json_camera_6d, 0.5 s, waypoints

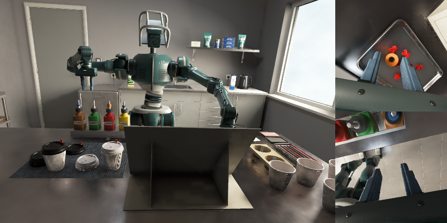R -477 -138 1160, -5 96 27, -100 -3 -8, 36. L 262 214 912, -12 99 0, -76 -9 -64, 36. Base. Camera 467, 5 -96 -27
{"right": {"position": [-0.477, -0.138, 1.160], "rotation": [0.068, 0.277, -0.958, -0.997, -0.027, -0.079], "gripper": 0.036}, "left": {"position": [0.262, 0.214, 0.912], "rotation": [0.636, 0.071, -0.768, -0.763, -0.093, -0.640], "gripper": 0.036}, "base": [0.000, 0.000, 0.000]}

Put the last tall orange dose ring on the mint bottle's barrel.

{"right": {"position": [-0.477, -0.138, 1.160], "rotation": [0.068, 0.277, -0.958, -0.997, -0.027, -0.079], "gripper": 0.036}, "left": {"position": [0.262, 0.213, 0.912], "rotation": [0.637, 0.070, -0.768, -0.762, -0.093, -0.641], "gripper": 0.001}, "base": [0.000, 0.000, 0.000]}
